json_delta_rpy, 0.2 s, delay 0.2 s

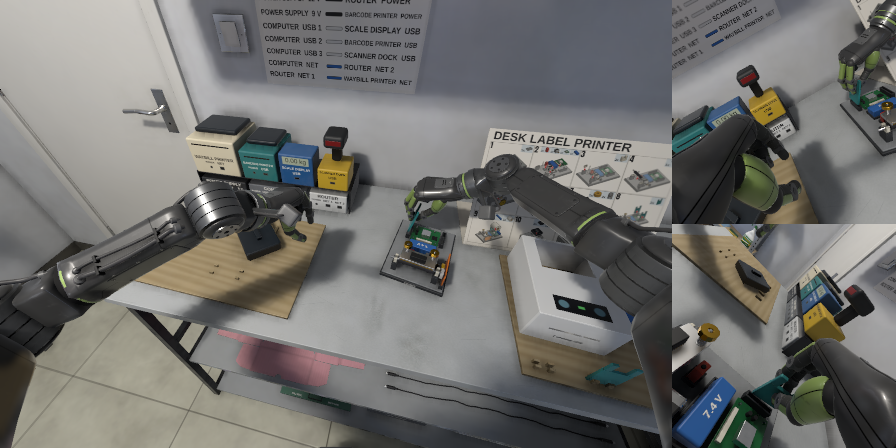R 643 -208 902, 19 20 -96, 30 92 25, 0, tips 15 39 124, 24 54 125, 7 53 125, -10 43 56, -22 42 51. L 520 62 978, 16 -31 -94, -92 29 -25, 17, tips 15 -24 124, 15 -69 126, 6 -44 74, -10 -41 66, -21 -39 60. Base. Head 0 43. Camera 107 -1 1382, 72 0 -69, 0 -100 0

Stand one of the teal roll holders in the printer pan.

{"right": {"thumb": {"thumb_x": -1.2, "thumb_y": -0.6, "thumb_z": 0.9}, "middle": {"middle_x": -0.3, "middle_y": -1.0, "middle_z": -0.8}}, "left": {"position": {"x": -0.1, "y": -0.6, "z": -0.3}}}
